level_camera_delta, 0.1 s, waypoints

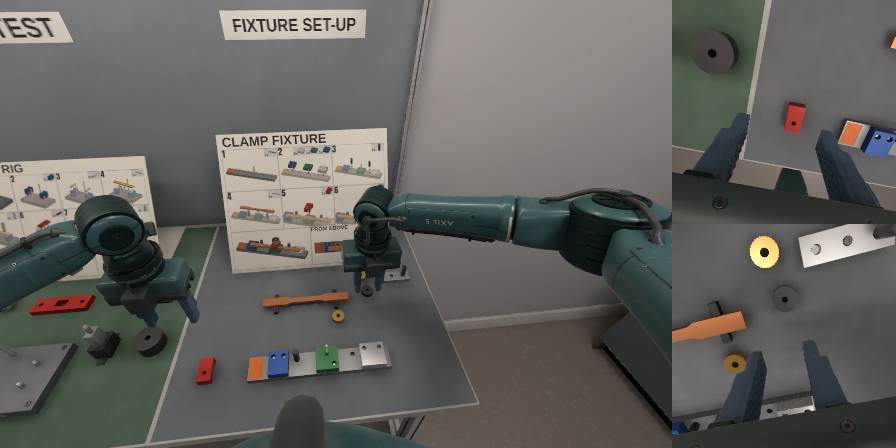R 69 502 389, 1 100 -1, 100 -1 9, 34. L -283 439 273, 0 100 0, 99 0 11, 60. Base. Head -6 40. Camera 583, 0 64 77, 100 0 0

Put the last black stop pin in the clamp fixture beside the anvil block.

R571498561501500499500 L500500500499499499500 B500500500 E501500
